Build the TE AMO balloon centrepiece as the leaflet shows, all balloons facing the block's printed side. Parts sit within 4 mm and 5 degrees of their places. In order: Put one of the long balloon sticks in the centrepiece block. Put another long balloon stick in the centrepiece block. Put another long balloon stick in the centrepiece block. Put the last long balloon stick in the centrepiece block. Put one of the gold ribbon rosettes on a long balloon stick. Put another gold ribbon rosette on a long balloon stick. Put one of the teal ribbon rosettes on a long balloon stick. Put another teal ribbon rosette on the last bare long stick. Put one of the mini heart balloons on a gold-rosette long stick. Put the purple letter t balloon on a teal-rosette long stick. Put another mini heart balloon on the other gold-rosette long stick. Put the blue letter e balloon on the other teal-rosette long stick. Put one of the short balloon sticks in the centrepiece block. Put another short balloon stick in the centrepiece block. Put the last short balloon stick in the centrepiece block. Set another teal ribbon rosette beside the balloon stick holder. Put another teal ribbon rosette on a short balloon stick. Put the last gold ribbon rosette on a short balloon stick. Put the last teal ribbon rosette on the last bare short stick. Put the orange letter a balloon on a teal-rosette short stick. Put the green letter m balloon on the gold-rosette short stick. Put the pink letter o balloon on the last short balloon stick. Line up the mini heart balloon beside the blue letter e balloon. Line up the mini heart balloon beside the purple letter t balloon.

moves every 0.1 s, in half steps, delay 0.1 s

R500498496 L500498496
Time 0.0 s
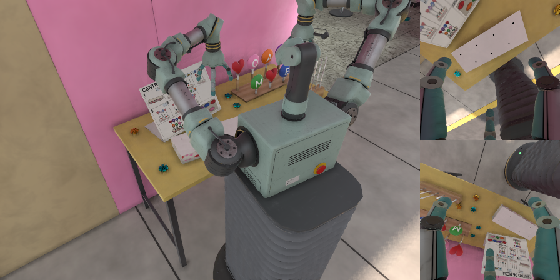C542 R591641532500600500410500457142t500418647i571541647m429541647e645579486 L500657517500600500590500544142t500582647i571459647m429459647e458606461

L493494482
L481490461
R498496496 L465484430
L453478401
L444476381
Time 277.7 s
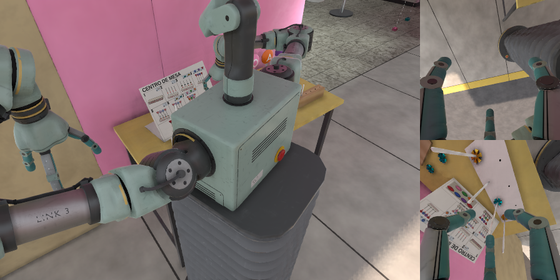C542 R504668525486597519445509417059t500462647i533519647m468519646e582610510 L416613354500600500565500576142t500582647i571459647m429459647e403584293

R504480506
hold
hold
hold
hold
B498496503
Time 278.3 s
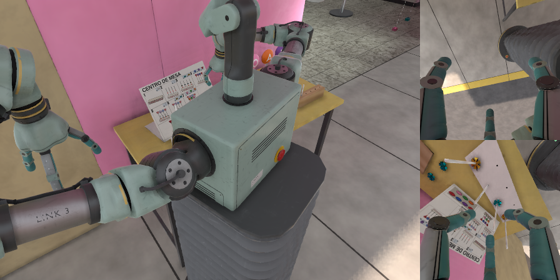C542 R505664526489598516443506418059t500462647i533519647m468519646e582609511 L416613354500600500565500576142t500582647i571459647m429459647e403584293

B496489507
B492481512
B489473517
B486465522
B484458526
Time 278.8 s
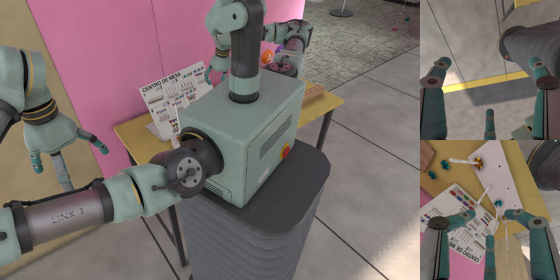C542 R506664529489598516446507416059t500462647i533519647m468519646e585609516 L422613354500600500562500578142t500582647i571459647m429459647e413584293

B482453530
B480448533
B479443536
B478439538
B476436540
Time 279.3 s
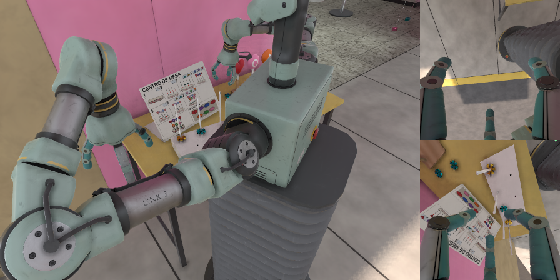C542 R514664541487598514455507411059t500462647i533519647m468519646e592609538 L451613358500600500553500585142t500582647i571459647m429459647e448584295

B475434541
B476434542
B476434542
B476436540
B477438539
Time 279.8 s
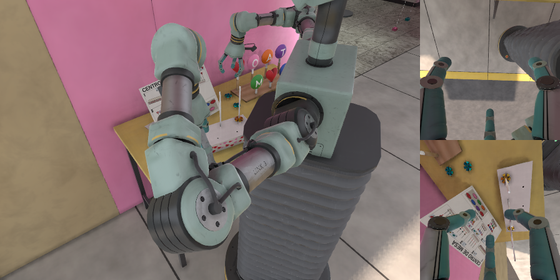C542 R521664559484598512470507405059t500462647i533519647m468519646e599609567 L488612368500600500539500592142t500582647i571459647m429459647e494584305

B478442537
B480446534
B482452530
B484457527
B486464523
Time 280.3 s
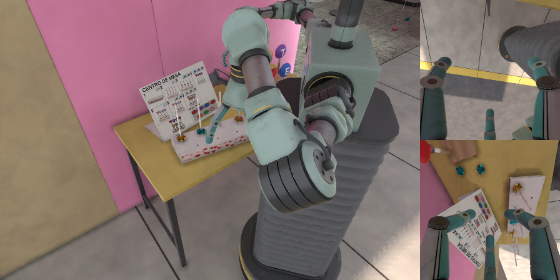C542 R525664575483598509483506402059t500462647i533519647m468519646e601609593 L518612382500600500527500596142t500582647i571459647m429459647e532584320

B488471518
B491479513
B495487509
hold
hold
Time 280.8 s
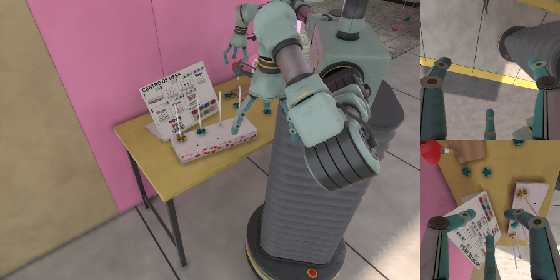C542 R526664582482598508489506401059t500462647i533519647m468519646e600609605 L531612389500600499521501598142t500582647i571459647m429459647e549584328

hold
hold
hold
hold
hold
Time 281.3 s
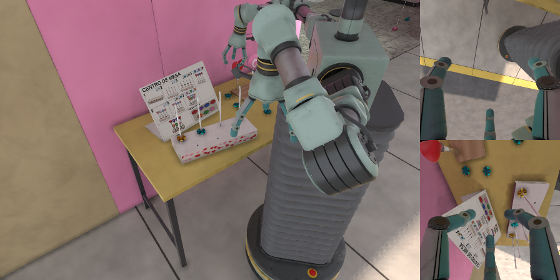C542 R525664581483598509489507401059t500462647i533519647m468519646e601609605 L530613388500600500520500598142t500582647i571459647m429459647e549584328

hold
hold
hold
hold
hold
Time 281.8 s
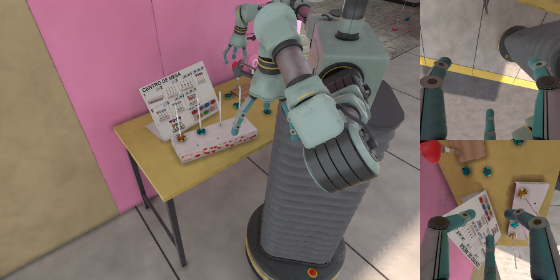C542 R526664582482598508489507401059t500462647i533519647m468519646e601609605 L530613388500600500520500598142t500582647i571459647m429459647e549584328

hold
R507520510500502498500
R511548519498504496500
R518582531496506494500
R525604538495508492500t500499500i501500500m499500500
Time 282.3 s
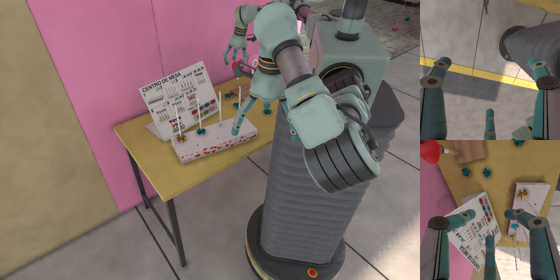C542 R526667583483598508488506401059t500462647i533519647m468519646e601610605 L531613388500600500520500598142t500582647i571459647m429459647e549584328

R529620544495510492500
R529628546495512490500t500499500m499501500
R527630548495512490500i501501500
R527632548495510490500t500499500m499501500
R527634550495510492500
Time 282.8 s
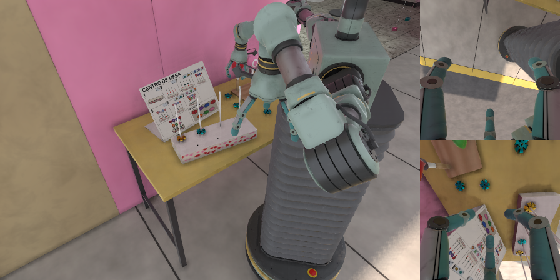C542 R531691591490599505482504402061t500461647i534519647m467519646e603616605 L531613388500600500520500598142t500582647i571459647m429459647e549584328

R529634550495510492500
R531630550495512492500
R529624546495510492500e467540490
R525608540495510492500
R520588533498506494500
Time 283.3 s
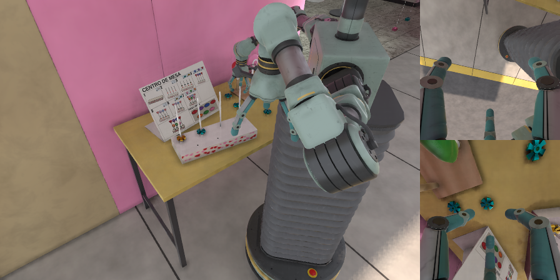C542 R538721602498600501474501403063t500461647i534520647m466520646e598625603 L531613388500600500520500598142t500582647i571459647m429459647e549584328

R513556521498504496500
R509528509500502498500
hold
hold
hold
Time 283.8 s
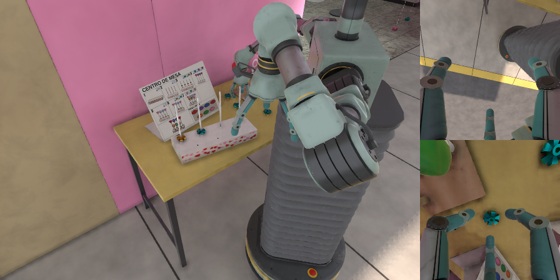C542 R540731606500600500472500404063t500461647i534520647m466520646e595629602 L531613388500600500520500598142t500582647i571459647m429459647e549584328

hold
hold
hold
R502496498
hold
R502496498
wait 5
R494506496500492500500
R488516495500482500500
R477530489500470500500
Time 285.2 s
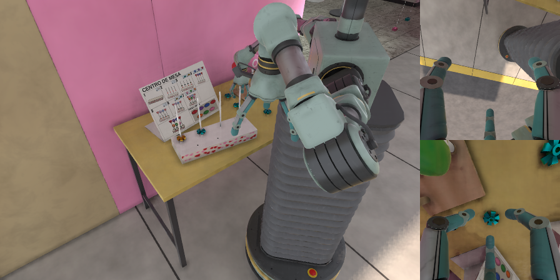C542 R539731606500600500472500404063t500461647i534520647m466520646e595629602 L531613388500600500520500598142t500582647i571459647m429459647e549584328

R473538488500464500500
R475544488500466502500
R483544491500474502500
R492546495500484502500
R498542496
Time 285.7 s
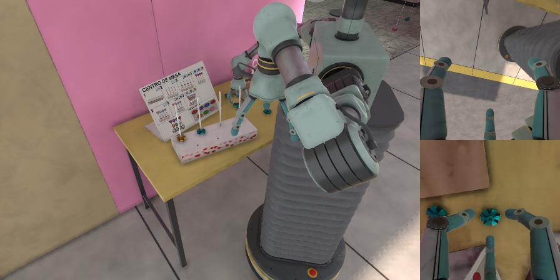C542 R534739604500600500493500400063t500461647i534520647m466520646e589635600 L530613388500600500520500598142t500582647i571459647m429459647e549584328

R500530498
hold
R500504498
Rt500504500i496498500m503498500
Rt500512500i489494500m510494500
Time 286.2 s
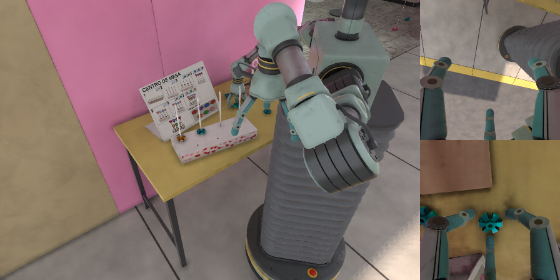C542 R534745604500600500497500400063t500461647i534520647m466520646e586639598 L531613388500600500520500598142t500582647i571459647m429459647e549584328

Rt500512500
Rt500512500i489494500m510494500
Rt500505500i495497500m508495500
Rt500501500i500499500m504498500
Rt500503499i495497498m503498499
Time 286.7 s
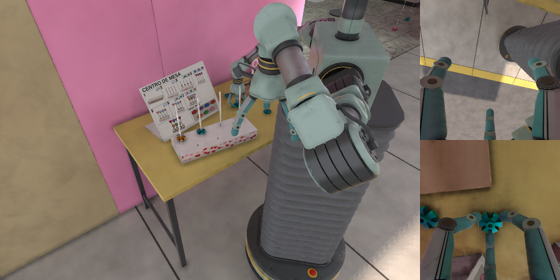C542 R534745603500600500497500400039t500474647i524514647m476514647e586639598 L531613388500600500520500598142t500582647i571459647m429459647e549584328

Rt500505498i493496497m504497498
R502496500
R504484500
R504468500i495497498
R502448500
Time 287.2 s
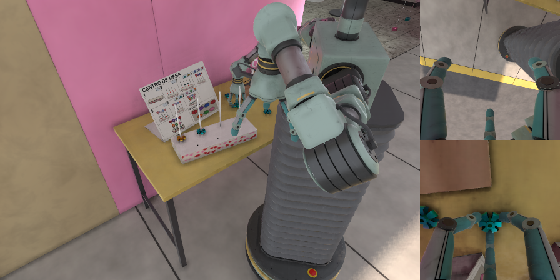C542 R534745603500600500497500400037t500474647i523514646m477513647e586639598 L530613388500600500520500598142t500582647i571459647m429459647e549584328

R500432498
R500428500
R502434500
R502454500
R502474500
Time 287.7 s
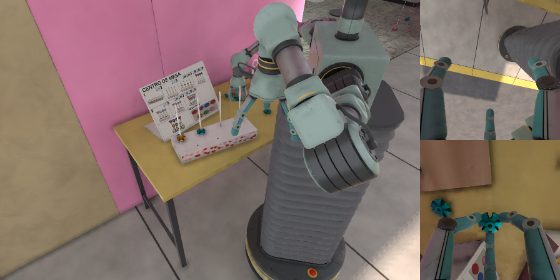C542 R534733604499600500497500400037t500474647i523514646m477513647e591632601 L531613388500600500520500598142t500582647i571459647m429459647e549584328

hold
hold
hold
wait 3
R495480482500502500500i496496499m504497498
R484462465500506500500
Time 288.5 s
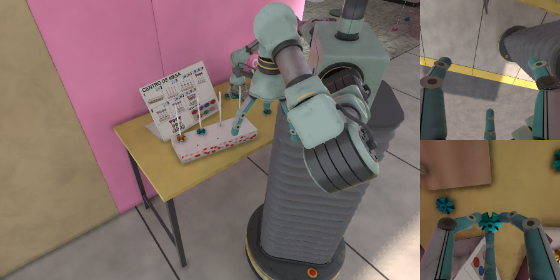C542 R534730604500600500497500400037t500474647i523514646m477513647e592630601 L531613388500600500520500598142t500582647i571459647m429459647e549584328

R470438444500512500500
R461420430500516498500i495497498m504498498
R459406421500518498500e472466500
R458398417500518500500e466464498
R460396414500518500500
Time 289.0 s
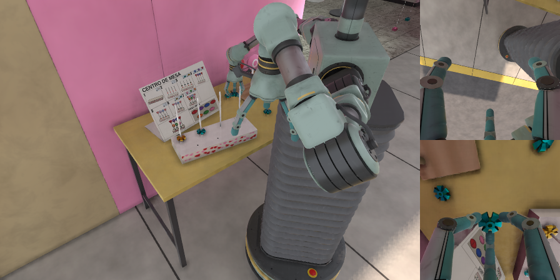C542 R528719593500600500489500401037t500474647i523513646m477513646e590626602 L531613388500600500520500598142t500582647i571459647m429459647e549584328

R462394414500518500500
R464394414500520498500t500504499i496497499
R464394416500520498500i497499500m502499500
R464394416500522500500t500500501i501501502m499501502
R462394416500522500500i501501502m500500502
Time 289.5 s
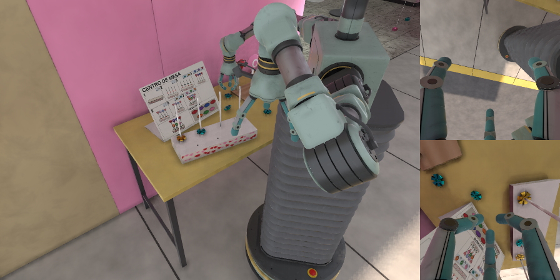C542 R519698576500600500475500403026t500479645i518510645m481511644e582619601 L531613388500600500520500598142t500582647i571459647m429459647e549584328

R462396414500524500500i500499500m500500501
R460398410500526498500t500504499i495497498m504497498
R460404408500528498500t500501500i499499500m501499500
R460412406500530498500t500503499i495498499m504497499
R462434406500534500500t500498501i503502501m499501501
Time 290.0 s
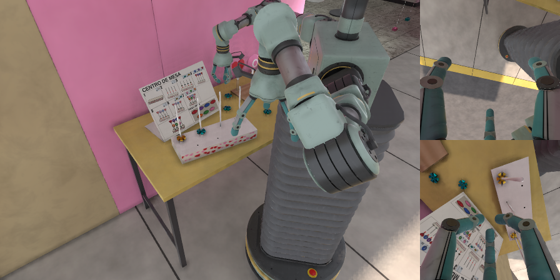C542 R511677559500600500459500409023t500480646i516509645m482510645e569609597 L531613388500600500520500598142t500582647i571459647m429459647e549584328

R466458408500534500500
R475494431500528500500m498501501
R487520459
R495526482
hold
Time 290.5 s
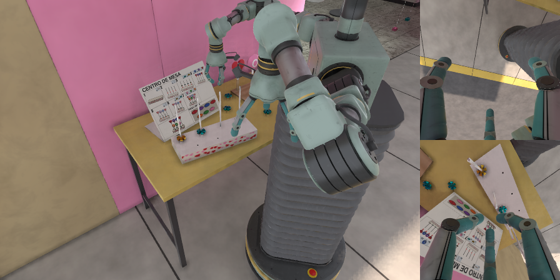C542 R504671542501600500441501419027t500479647i519511646m481511646e555604588 L530613388500600500520500598142t500582647i571459647m429459647e549584328

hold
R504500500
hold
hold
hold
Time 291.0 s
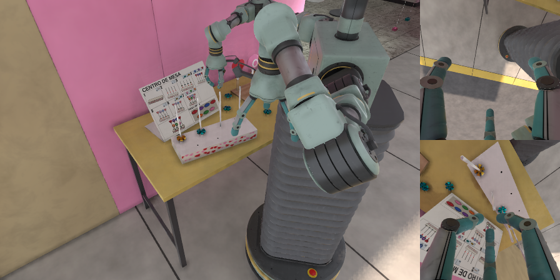C542 R504673542501600500441501419027t500479647i519511646m481511646e555604588 L531613388500600500520500598142t500582647i571459647m429459647e549584328

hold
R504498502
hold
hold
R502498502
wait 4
